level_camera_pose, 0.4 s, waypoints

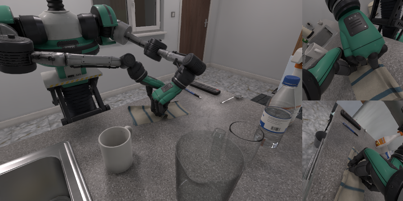R 18 356 613, 8 99 -14, 97 -5 24, 0, tips 14 39 125, 24 50 126, 6 51 125, -9 40 59, -21 39 54. L 28 356 544, -4 100 9, 96 2 27, 0, tips 15 -38 125, 24 -49 125, 6 -50 125, -10 -40 60, -21 -40 54. Camera 1282, -1 49 87, 100 2 0
R505589403508599486597495524000t500500500i500500500m500500500r500500500l500500500 L507589386496600509596502527000t500500500i500500500m500500500r500500500l500500500

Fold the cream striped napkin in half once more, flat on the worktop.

R505590403508599486597496524000t502514495i498494498m500494497r499502497l500502498 L507590386495599509596502527000t501485495i498506497m500505497r500499498l500499498
